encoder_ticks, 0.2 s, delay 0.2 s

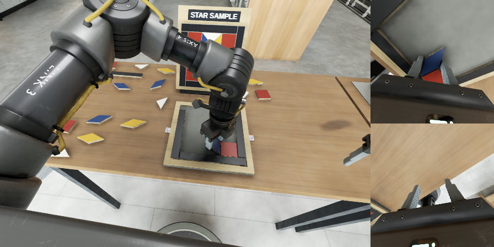R joints 128 70 -127 126 -81 10 -14, 380 -451 86, 0 1 -100, -39 -92 0, 62. L joints 105 -9 -112 95 -64 12 61, 445 -48 28, 0 0 -100, 73 -69 0, 45. Torso joints 679. Base. Head 8 52. Camera 125 10 522, 61 9 -79, 14 -99 0
3504,2840,598,3485,1121,2157,1890,62,3243,1945,773,3134,1315,2189,2742,45,679,0,0,2048,2139,2639

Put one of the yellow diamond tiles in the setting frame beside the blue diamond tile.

3505,2841,598,3485,1121,2157,1890,62,3260,1949,787,3143,1306,2203,2747,45,679,0,0,2048,2140,2639
